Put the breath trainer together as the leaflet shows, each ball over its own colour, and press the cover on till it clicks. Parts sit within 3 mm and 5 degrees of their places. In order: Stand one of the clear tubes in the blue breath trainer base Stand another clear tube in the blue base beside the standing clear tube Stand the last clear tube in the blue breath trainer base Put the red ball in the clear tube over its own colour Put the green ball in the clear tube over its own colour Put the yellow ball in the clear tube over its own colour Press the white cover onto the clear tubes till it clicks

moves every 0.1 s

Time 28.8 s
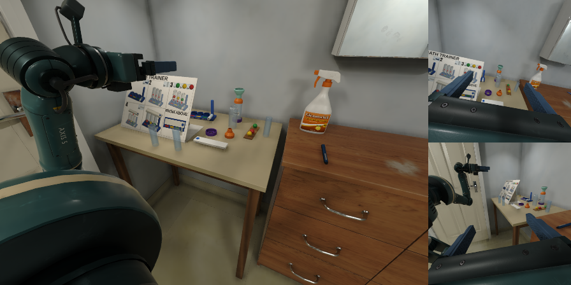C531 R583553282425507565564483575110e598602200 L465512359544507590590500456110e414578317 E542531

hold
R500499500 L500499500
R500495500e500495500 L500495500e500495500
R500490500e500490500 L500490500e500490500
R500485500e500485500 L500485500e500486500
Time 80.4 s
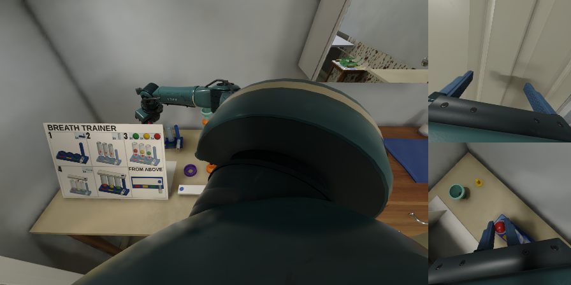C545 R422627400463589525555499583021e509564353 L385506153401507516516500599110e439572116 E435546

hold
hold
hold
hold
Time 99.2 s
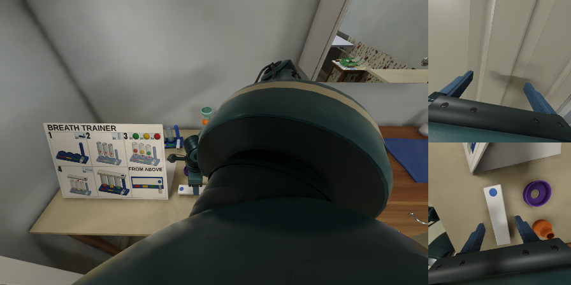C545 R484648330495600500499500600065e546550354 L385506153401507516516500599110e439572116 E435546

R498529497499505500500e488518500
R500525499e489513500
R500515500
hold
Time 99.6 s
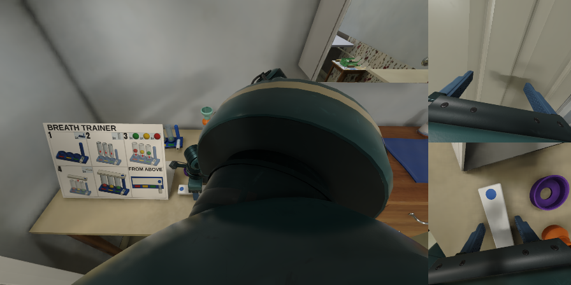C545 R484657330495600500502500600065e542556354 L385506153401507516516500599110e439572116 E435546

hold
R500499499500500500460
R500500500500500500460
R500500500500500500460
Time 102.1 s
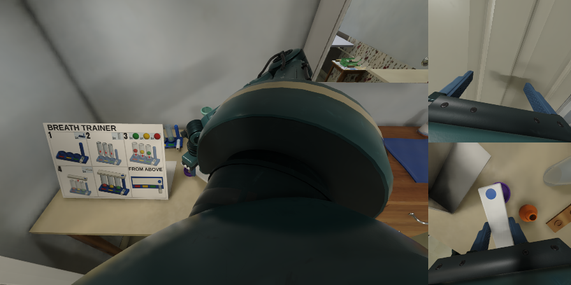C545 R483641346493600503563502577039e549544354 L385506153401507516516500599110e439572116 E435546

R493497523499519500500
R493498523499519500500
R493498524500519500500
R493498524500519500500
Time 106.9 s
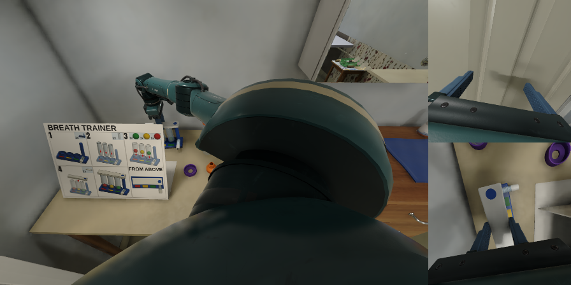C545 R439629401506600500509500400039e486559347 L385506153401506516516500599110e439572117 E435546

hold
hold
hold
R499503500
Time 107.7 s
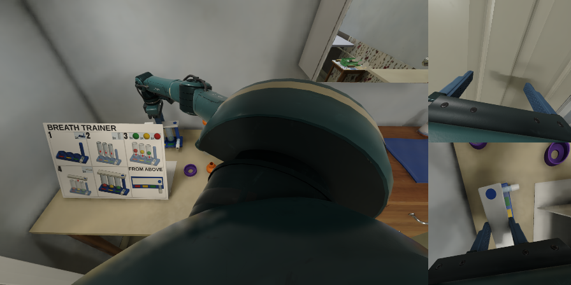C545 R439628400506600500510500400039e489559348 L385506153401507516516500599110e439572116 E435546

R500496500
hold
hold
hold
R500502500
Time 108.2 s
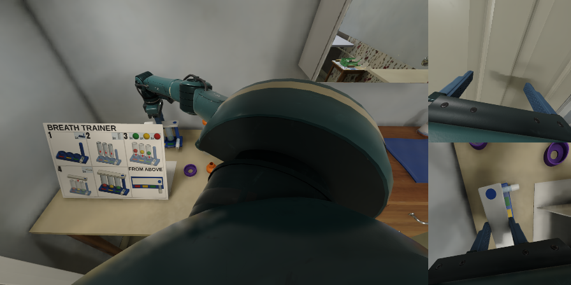C545 R439628401505600500509500400039e489559348 L385506153401507516516500599110e439572116 E435546

R500504500
R499504499
hold
R500499500
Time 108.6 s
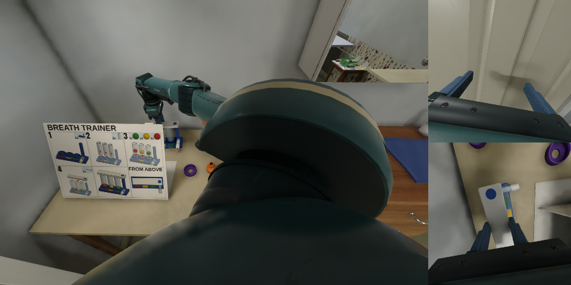C545 R439629401505600500509500400039e488560348 L385506153401507516516500599110e439572116 E435546

R500499500
hold
hold
R500499500500500500517
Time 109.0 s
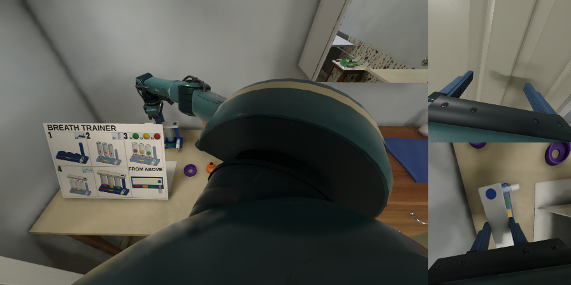C545 R439629401505600500509500400039e488560348 L385506153401507516516500599110e439572116 E435546

hold
hold
hold
R500499500
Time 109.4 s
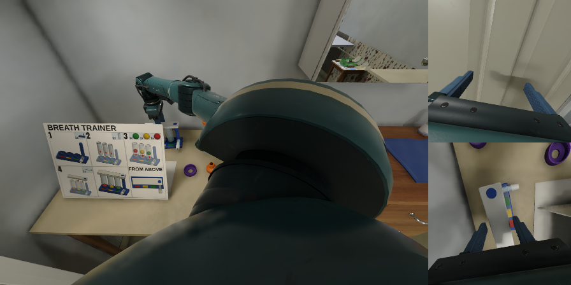C545 R439629401505600500509500400056e488559348 L385506153401507516516500599110e439572116 E435546

R500489499
R501477498
R506466494
R510460488
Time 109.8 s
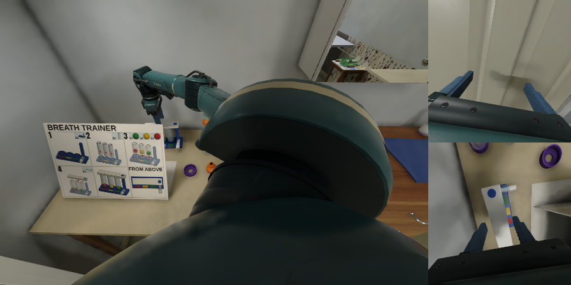C545 R440620399505600501510500400056e494557351 L385506153401507516516500599110e439572116 E435546

R514460483
R515463480
R513471482
R509478486
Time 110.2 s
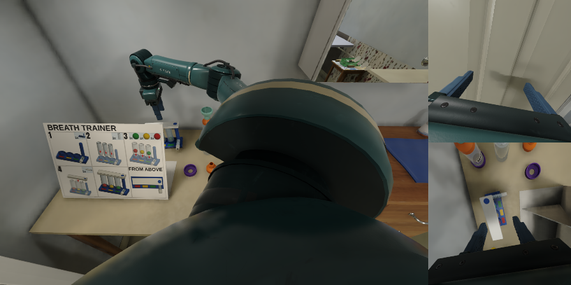C545 R445605392505600501510501400056e509553356 L385506153401507516516500599110e439572116 E435546

R505488492
hold
hold
hold
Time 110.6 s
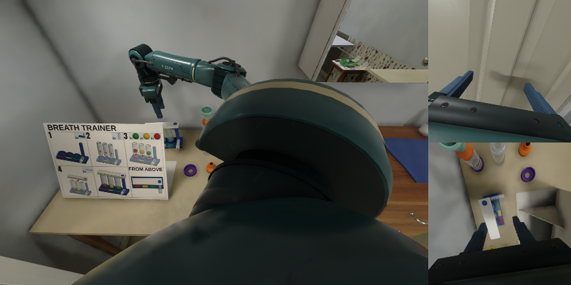C545 R447602390505600500509500400056e511552357 L385506153401507516516500599110e439572116 E435546

hold
hold
hold
hold
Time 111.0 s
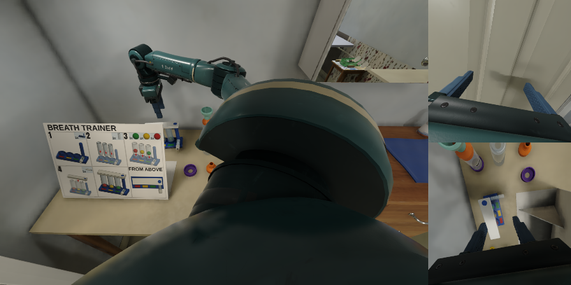C545 R446602390505600500509500400056e511552357 L385506153401507516516500599110e439572116 E435546

hold
hold
hold
hold
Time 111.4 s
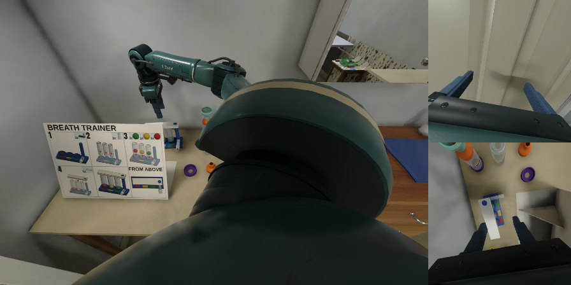C545 R446602390505600500509500400056e511552357 L385506153401507516516500599110e439572116 E435546

done
